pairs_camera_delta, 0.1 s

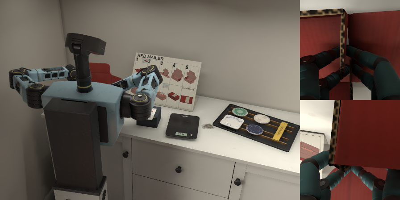R -235 -23 1947, 13 2 99, -99 1 13, 32, tips 19 -16 131, 19 32 131, -19 10 131, -19 -6 131. L -456 22 1980, -2 85 53, -99 -10 13, 0, tips 18 -1 126, 19 -14 128, -19 -5 129, -19 8 130. Base. Camera 1056, 1 -86 -51

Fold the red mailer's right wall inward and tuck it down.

R: position x=-1 y=+4 z=+3 rotation rx=-0.1 ry=+1.5 rz=-2.5 grip=-1 thumb thumb_x=+0 thumb_y=+0 thumb_z=+0 index index_x=+0 index_y=-1 index_z=+0 middle middle_x=+0 middle_y=-4 middle_z=+0 ring ring_x=+0 ring_y=+2 ring_z=+0 | L: position x=-1 y=+9 z=+4 rotation rx=-0.9 ry=+0.0 rz=+0.2 thumb thumb_x=+0 thumb_y=-14 thumb_z=-9 index index_x=+0 index_y=+16 index_z=-6 middle middle_x=+0 middle_y=+28 middle_z=-18 ring ring_x=+0 ring_y=-31 ring_z=-20 | base forward=+0 left=+0 turn_left=+0.0
